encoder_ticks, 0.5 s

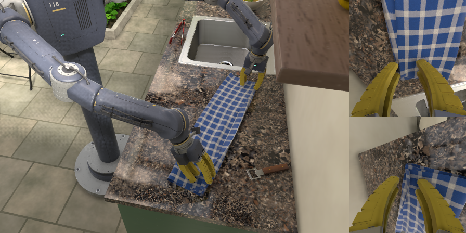R joints 82 -6 -99 34 -116 58 -87, 867 75 30, 49 19 -85, -75 -41 -52, 43. L joints 83 61 -95 73 118 -93 -22, 616 570 22, 0 -1 -100, -88 -47 0, 43. Camera 1191 -277 837, -55 40 -73, 59 81 0
2981,1984,922,2435,728,2705,1059,43,2988,2744,971,2882,3392,984,1798,43

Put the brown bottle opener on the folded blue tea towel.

2976,1975,928,2420,712,2656,1083,42,2994,2737,974,2865,3400,973,1790,42
